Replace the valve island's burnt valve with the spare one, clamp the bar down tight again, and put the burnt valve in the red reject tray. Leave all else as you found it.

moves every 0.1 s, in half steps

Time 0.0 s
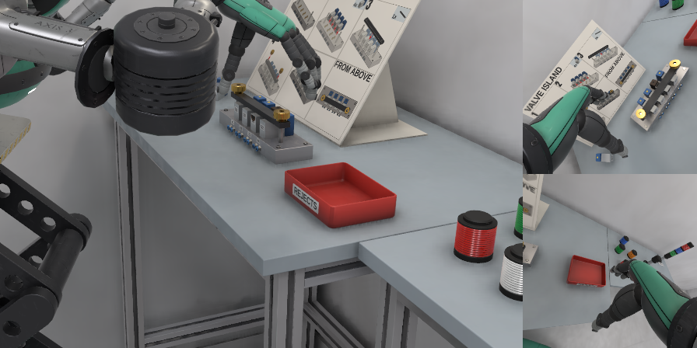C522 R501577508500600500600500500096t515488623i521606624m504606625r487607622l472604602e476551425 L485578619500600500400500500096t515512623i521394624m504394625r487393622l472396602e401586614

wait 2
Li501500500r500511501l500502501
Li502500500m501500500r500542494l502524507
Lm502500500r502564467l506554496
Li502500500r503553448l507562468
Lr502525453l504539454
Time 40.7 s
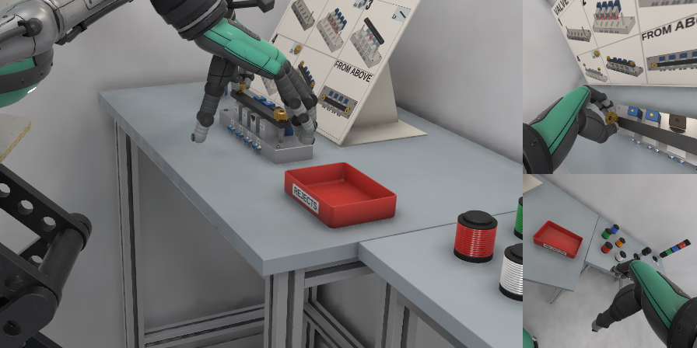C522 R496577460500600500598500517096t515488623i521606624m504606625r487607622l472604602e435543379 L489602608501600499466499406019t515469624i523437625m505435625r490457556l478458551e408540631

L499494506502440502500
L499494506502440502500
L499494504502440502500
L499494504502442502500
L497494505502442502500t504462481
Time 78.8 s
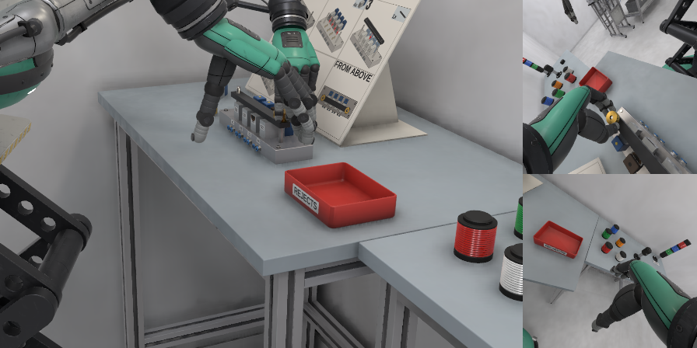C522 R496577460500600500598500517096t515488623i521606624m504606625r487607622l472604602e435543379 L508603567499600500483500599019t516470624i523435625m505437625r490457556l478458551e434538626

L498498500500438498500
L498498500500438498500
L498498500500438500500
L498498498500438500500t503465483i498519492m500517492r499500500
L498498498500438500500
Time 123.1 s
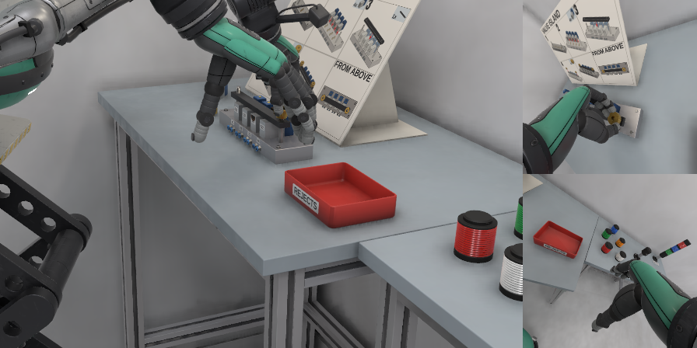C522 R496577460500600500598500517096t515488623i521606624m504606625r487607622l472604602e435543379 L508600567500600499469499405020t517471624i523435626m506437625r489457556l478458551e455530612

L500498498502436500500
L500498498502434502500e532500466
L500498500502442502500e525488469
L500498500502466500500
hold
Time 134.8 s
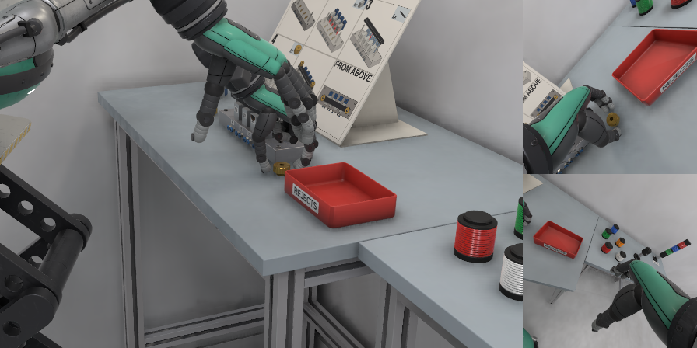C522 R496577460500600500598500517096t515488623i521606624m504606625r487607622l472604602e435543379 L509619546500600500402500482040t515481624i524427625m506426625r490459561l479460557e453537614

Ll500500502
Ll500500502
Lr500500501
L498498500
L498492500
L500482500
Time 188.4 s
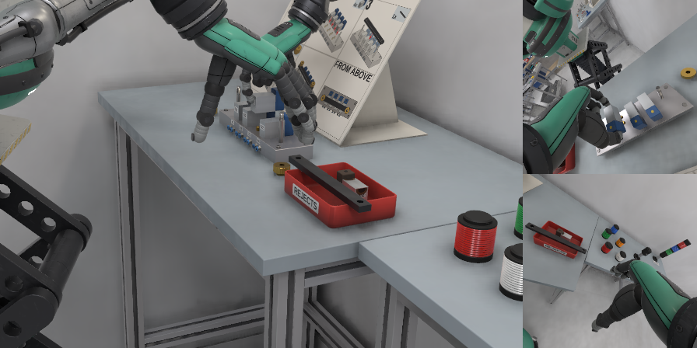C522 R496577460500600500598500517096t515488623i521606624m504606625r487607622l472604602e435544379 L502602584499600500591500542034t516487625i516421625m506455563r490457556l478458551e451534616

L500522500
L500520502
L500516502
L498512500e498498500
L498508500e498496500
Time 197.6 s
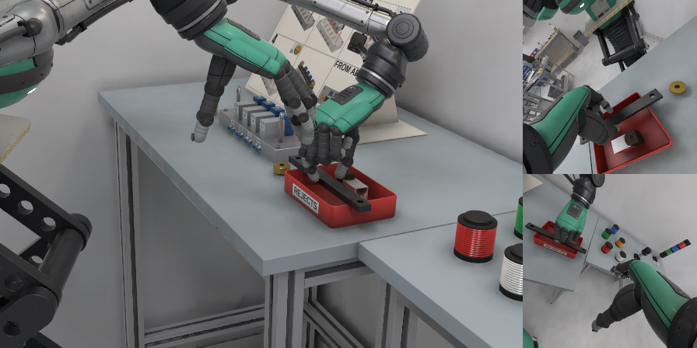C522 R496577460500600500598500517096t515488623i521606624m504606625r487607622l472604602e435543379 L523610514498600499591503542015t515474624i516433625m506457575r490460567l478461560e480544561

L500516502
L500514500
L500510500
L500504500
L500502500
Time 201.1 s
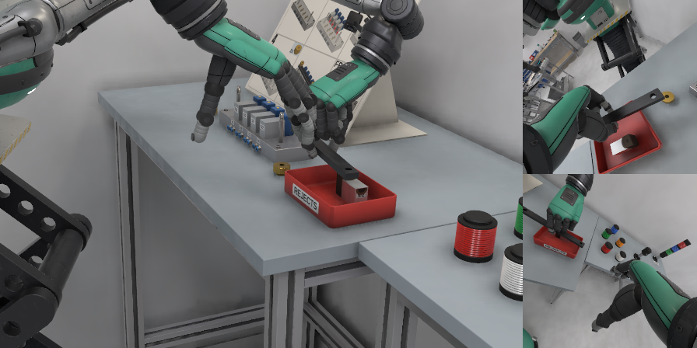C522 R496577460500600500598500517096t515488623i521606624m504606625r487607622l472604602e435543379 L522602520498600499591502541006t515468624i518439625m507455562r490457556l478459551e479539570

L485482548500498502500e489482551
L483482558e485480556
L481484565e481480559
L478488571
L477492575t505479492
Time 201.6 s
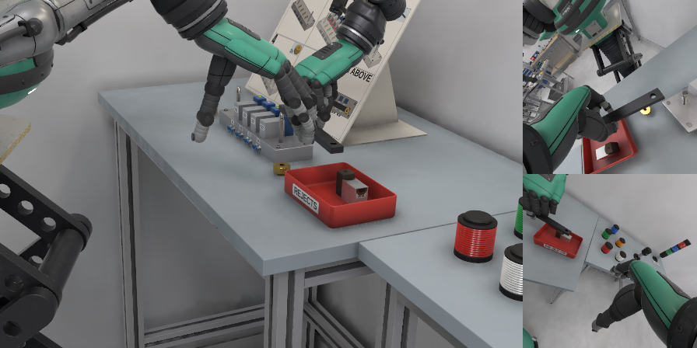C522 R496577460500600500598500517096t515488623i521606624m504606625r487607622l472604602e435543379 L517599536498600499591503542006t515468624i518439625m507455562r489457556l478459551e474534585

L474496578
L474498578
L474498580e465494558
L474498578e462488553
L474498578
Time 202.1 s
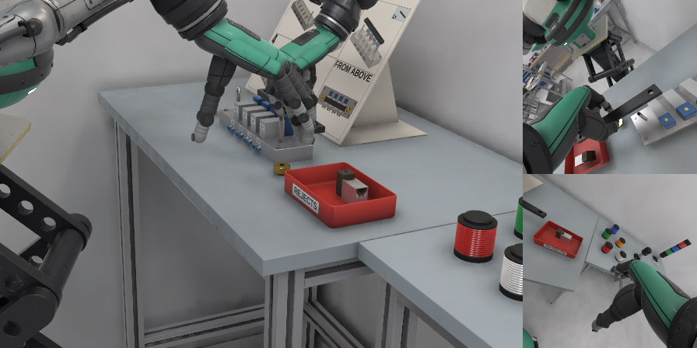C522 R496577460500600500598500517096t515488623i521606624m504606625r487607622l472604602e435543379 L510598556498600499591503542006t517468624i518439625m507455562r489457556l478459551e465533601

L477498577
L480498573
L479498565
L479498559e469496530
L480498551e472494524
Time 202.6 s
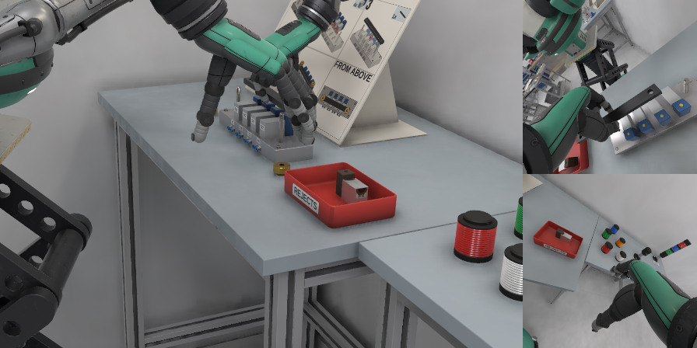C522 R496577460500600500598500517096t515488623i521606624m504606625r487607622l472604602e435543379 L504598574497600498591503542006t517468624i518439625m507455562r489457556l478459551e456533612

L482498545
L485500540
L488502534500498500500
L490504528
L490506526
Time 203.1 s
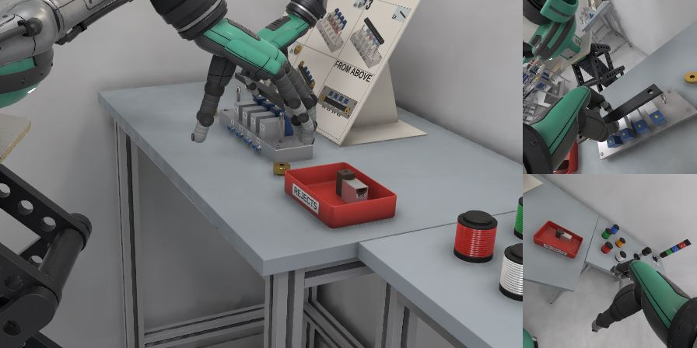C522 R496577460500600500598500517096t515488623i521606624m504606625r487607622l472604602e435543379 L500599584497600498590503543006t517468624i518439625m507455562r489457556l478459551e450533617

L491508523
L492508519
L496506509
L499504504
L500504500
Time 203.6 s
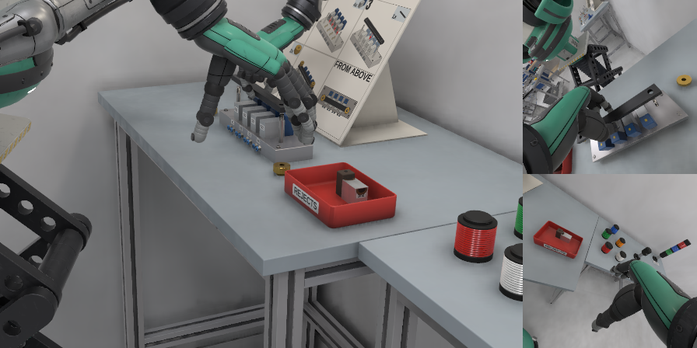C522 R496577460500600500598500517096t515488623i521606624m504606625r487607622l472604602e435543379 L499601588497600498590503543006t517468624i518439625m507455562r489457556l478459551e448534618

hold
hold
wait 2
L498502498497500497500
L499504496495500497500
L499504496
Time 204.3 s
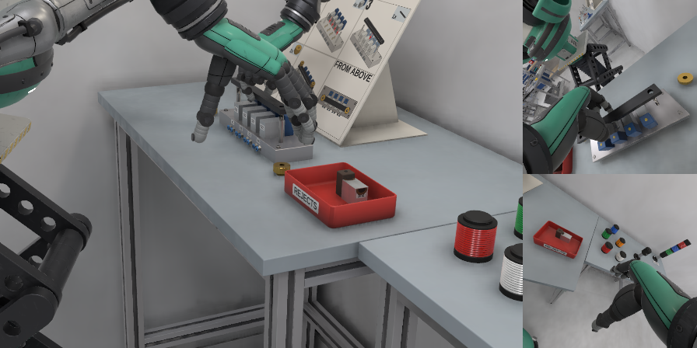C522 R496577460500600500598500517096t515488623i521606624m504606625r487607622l472604602e435543379 L499602588498600497590503543006t517468624i518439625m507455562r489457556l478459551e447535618

L500502498498500500500
hold
hold
hold
L500500500
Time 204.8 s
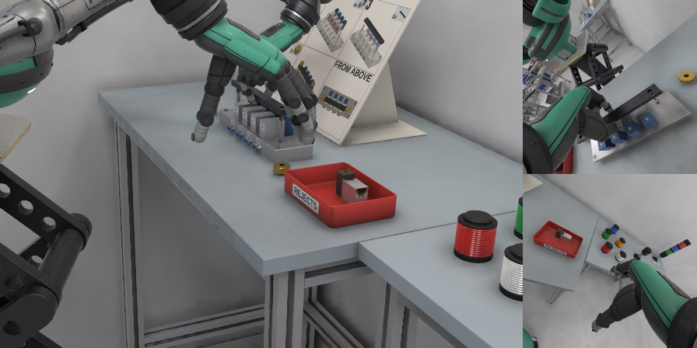C522 R496577460500600500598500517096t515488623i521606624m504606625r487607622l472604602e435543379 L499602588499600496590503543006t517468624i518439625m507455562r489457556l478459551e447535618

hold
L500502500
L500504500
L500504500
L500504500
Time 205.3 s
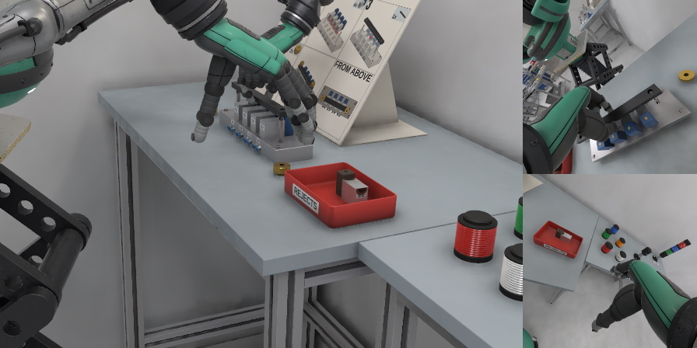C522 R496577460500600500598500517096t515488623i521606624m504606625r487607622l472604602e435543379 L499603588499600496590503543006t517468624i518439625m507455562r489457556l478459551e448536618

L500506500
L498506500
hold
hold
hold
L500504500
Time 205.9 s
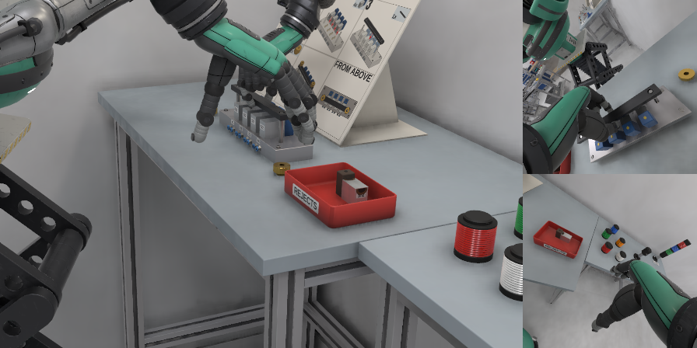C522 R496577460500600500598500517096t515488623i521606624m504606625r487607622l472604602e435543379 L499605588499600496590503543006t517468624i518439625m507455562r489457556l478459551e448536618

L500508500
L500510500
L500510500
L500508500
L500506500e502498498
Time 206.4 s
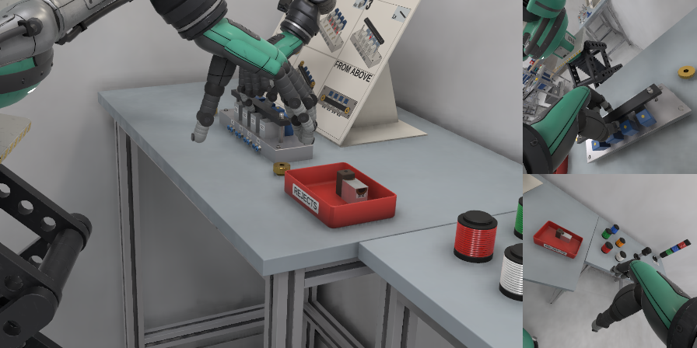C522 R496577460500600500598500517096t515488623i521606624m504606625r487607622l472604602e435543379 L499607588499600496590503543006t517468624i518439625m507455562r489457556l478459551e448537618

L500504500e502496498
Le502496498
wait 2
L500500500
L500502500t502485495i501516494
Lt501495499i500505499
Lt500501500i500499500
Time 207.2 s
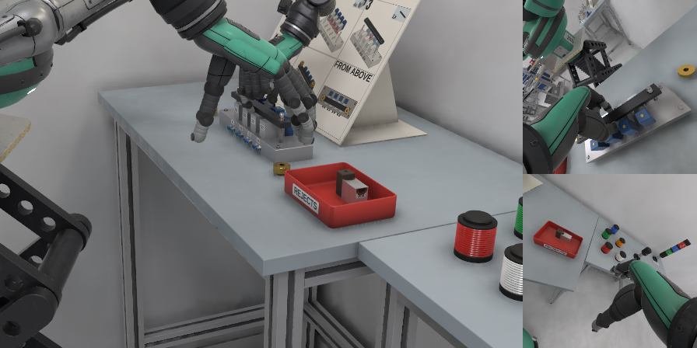C522 R496577460500600500598500517096t515488623i521606624m504606625r487607622l472604602e435543379 L499608588499600496590503543008t517469624i517438625m507455562r489457556l478459551e449536618

Lt500501500i501499500
Lt500502500i500498500
Lt500502500i500498500
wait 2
Lt499502500i499499500m500501505r500502504l500500503
L500494500m500502507r500501503l500501503
L498488500i498499500m500501508r500502507l501502506
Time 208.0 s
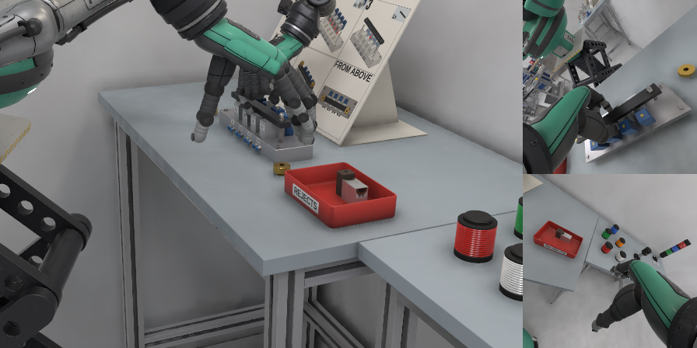C522 R496577460500600500598500517096t515488623i521606624m504606625r487607622l472604602e435543379 L499608588499600496590503543012t516472624i517434625m507456566r490458558l478459553e449536618

L498478500t499501500m500500506r500500504
L500472500m500500502l501501504
L500466500m500500502r500500502
L500468500m499500502l500500502
L500480500r500500502
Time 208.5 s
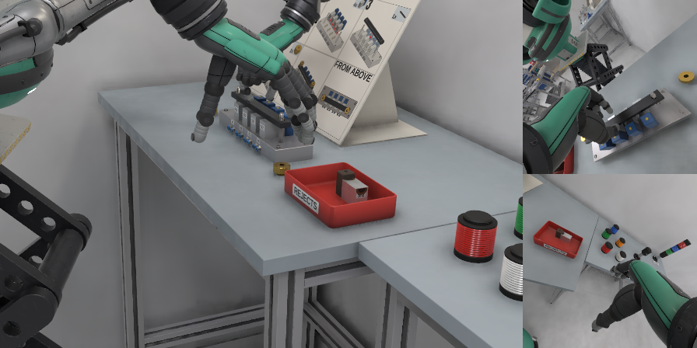C522 R496577460500600500598500517096t515488623i521606624m504606625r487607622l472604602e435543379 L499601588499600496590503543013t516473624i515434625m507457572r490459564l478461558e447535618

L500492500m500500502r500500502
hold
Lm500500501r500501501
hold
Lt499504501i500494501m499500504
Lt499516502i500482502m499495522
Lt499529501i502471501m498473543
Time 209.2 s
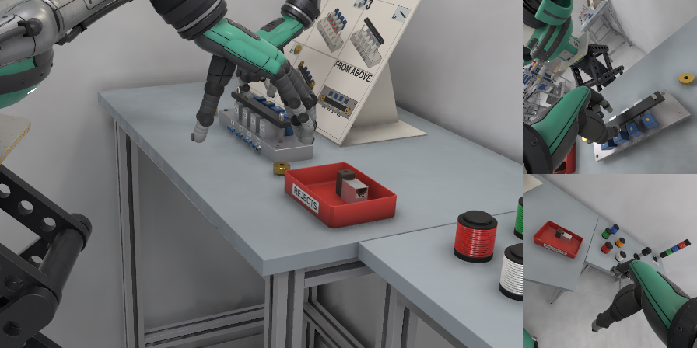C522 R496577460500600500598500517096t515488623i521606624m504606625r487607622l472604602e435543379 L499600588499600496590503543021t515477625i515427627m506457580r490459566l478461559e447534618

Lt500534498i506470498m498448545
Lt501525497i506478497m500447529
Li506488497m502460509
hold
Li502499500
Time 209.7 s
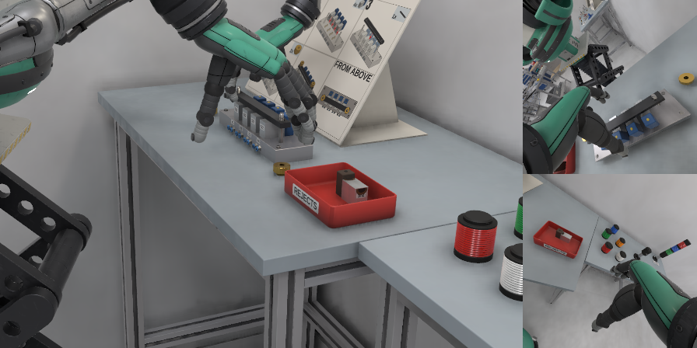C522 R496577460500600500598500517096t515488623i521606624m504606625r487607622l472604602e435543379 L499600588499600496590503543096t515512623i523394624m506396626r490459566l478461559e447534618

L500498500500498500500t500498501i501506502m501503500
L498496502502490498500t500493501i501513501m500510500
L497494505505480497500t500489501i500514501m500512500
L494494507504474499500t500487501i500510500m500512500
L494494507502472500500i500509500m500512500
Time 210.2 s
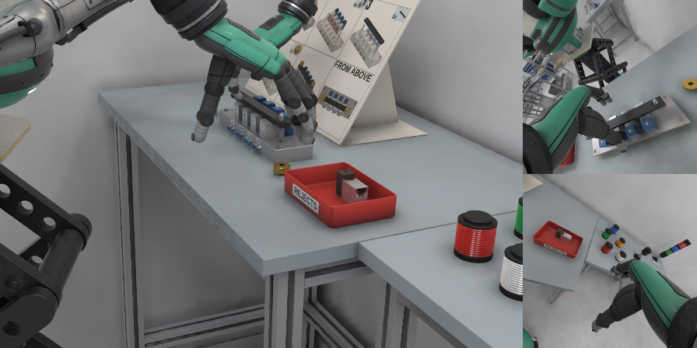C522 R496577460500600500598500517096t515488623i521606624m504606625r487607622l472604602e435543379 L498599588500600498585501553079t515502625i524409626m506407625r490459566l478461559e444535620

L496494507502470500500i500511500m500512500
L496494507502470500500t499497498i500510500m500512500e479496512
L494496507502472500500t499492499i500510500m500510500
L495494505500472500500t500490500i500505500m500505500
L494494509500468500500t500489500i500504500m500503500
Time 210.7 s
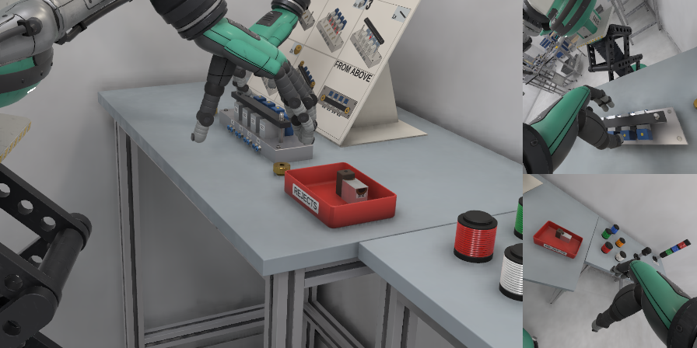C522 R496577460500600500598500517096t515488623i521606624m504606625r487607622l472604602e435543379 L497598590500600500568500574052t515490624i524423626m506423625r490459566l478461559e438535623

L495492515500464500500t500498500i500503500m500502500
L492494517500464500500t500492499i500507499m500506499r500500499l501500499
L490496518500464500500t500498500i500501500m500501500r500500501l501500500
L487498520500464500500t500495500i500501500m500502500r501500500
L487498524500462500500t500499500i500497500m500497500r500500501
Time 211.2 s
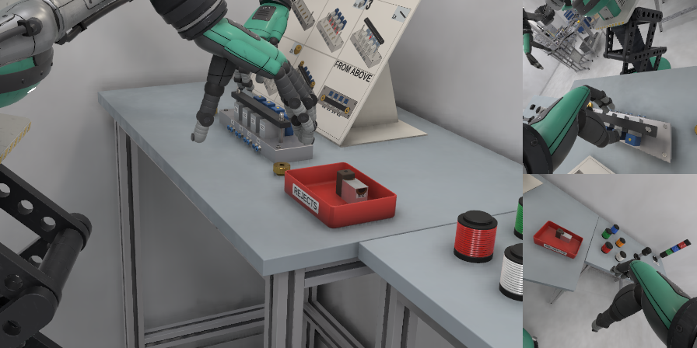C522 R496577460500600500598500517096t515488623i521606624m504606625r487607622l472604602e435543379 L495597594500600500540500591041t515482624i524427626m506427625r490460566l479461559e428537628

L484498525500462500500m500498500
L482500527500464500500
L483500531500464498500
L482500533500462498500
L480500533500462500500
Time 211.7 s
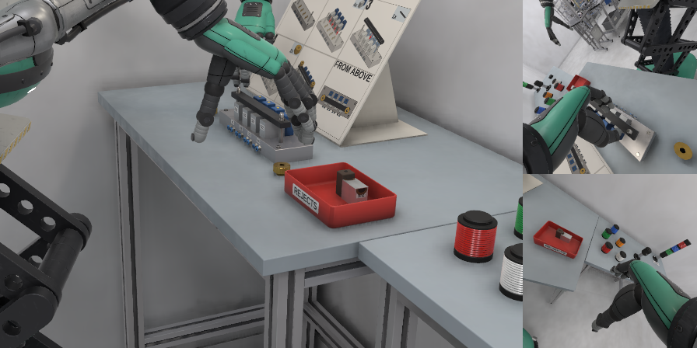C522 R496577460500600500598500517096t515488623i521606624m504606625r487607622l472604602e435543379 L491597602500600500507500600042t515482624i524425625m506425625r490460566l479461559e414540631

L478500534500464500500
L478498534500464500500e445522500
L478498536500464500500e443524498
L478500534500464500500e446522496
L478502532500464500500e444518494
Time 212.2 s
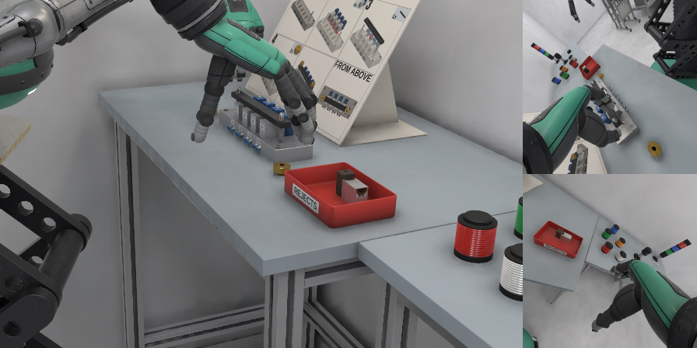C522 R496577460500600500598500517096t515488623i521606624m504606625r487607622l472604602e435543379 L485597611500600500474500597042t515482624i524425625m506425625r490460566l479461559e400546630

L475508531500464500500e449522491
L475510531500462500500
L477514530500462500500
L477520528500464500500
L482520525500464500500
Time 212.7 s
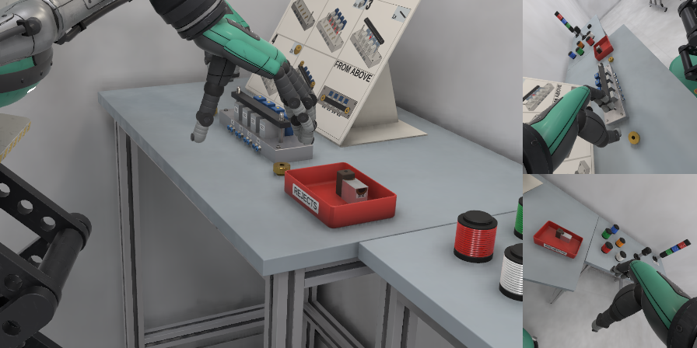C522 R496577460500600500598500517096t515488623i521606624m504606625r487607622l472604602e435543379 L479600619500600500443500582042t515482624i524425625m506425625r490460566l479461559e386550627

L483520521500464500500
L486518517500464500500
L489518514500462500500
L491518512500462500500
L494518509500464500500e469508485
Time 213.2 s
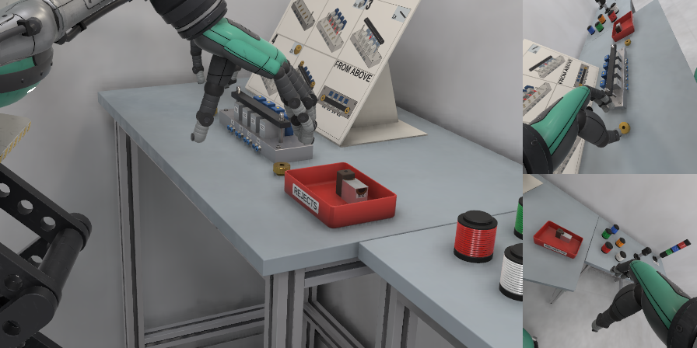C522 R496577460500600500598500517096t515488623i521606624m504606625r487607622l472604602e435543379 L475605623500600500419500559042t515482624i524425625m506425625r490460566l479461559e376551623

L496518507500464500500
L497516505500464500500
L497516505500464500500
L497514503502464498500
L497514503502462500500
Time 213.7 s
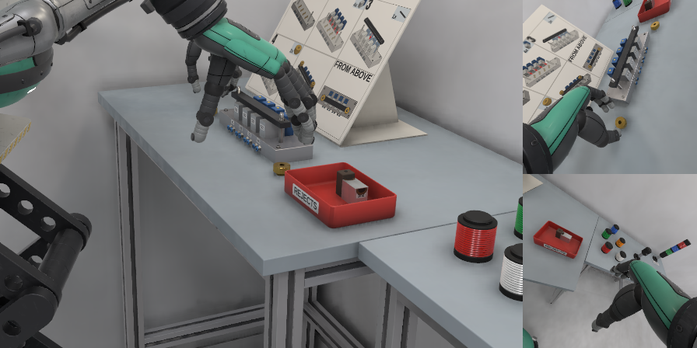C522 R496577460500600500598500517096t515488623i521606624m504606625r487607622l472604602e435543379 L475610625500600500404500529042t515482624i524425625m506425625r490460566l479461559e370551620

L498514502500462500500
L500512502500464500500e487498493
L500512502500466500500
L500514502500478500500
L500516500
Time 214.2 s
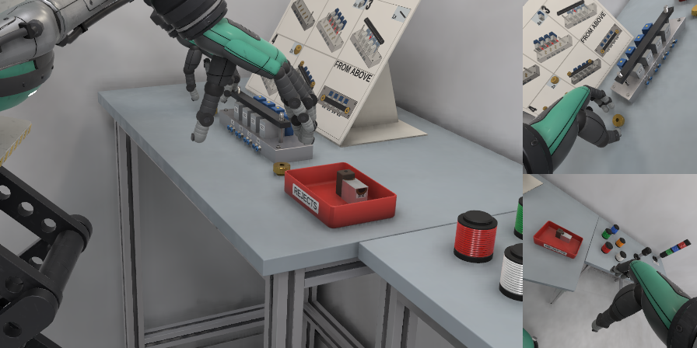C522 R496577460500600500598500517096t515488623i521606624m504606625r487607622l472604602e435544379 L474613625500600500400500500042t515482624i524425625m506425625r490460566l479461559e368549619

L500514500
L500508500
L500504500
hold
hold
